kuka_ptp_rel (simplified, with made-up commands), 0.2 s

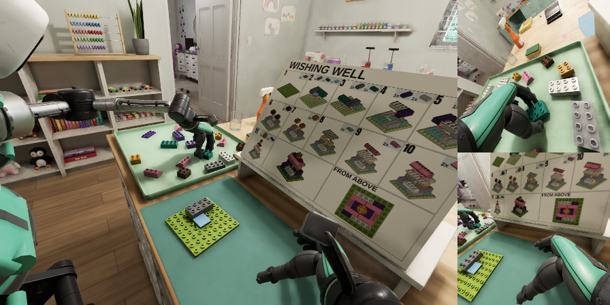R joints 91 108 -83 125 -51 32 -172, 463 -292 64, 0 70 -72, 100 0 0, 96, tips 15 -12 123, 21 106 124, 4 106 125, -13 107 122, -28 104 102. L joints 98 42 -80 101 46 -86 78, 636 153 22, 0 0 -100, -94 -34 0, 34, tips 15 -22 124, 24 -71 125, 6 -71 125, -10 -40 67, -22 -39 59. Torso joints 105. Camera 222 -382 393, 63 62 -48, 72 -70 4

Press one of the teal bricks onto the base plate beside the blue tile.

L: GRIP(25.5)
L: SET_thumb({thumb_x 0.0, thumb_y -1.4, thumb_z 0.0})
L: SET_index({index_x 0.0, index_y 3.2, index_z 0.0})
L: SET_middle({middle_x 0.0, middle_y 3.1, middle_z 0.0})
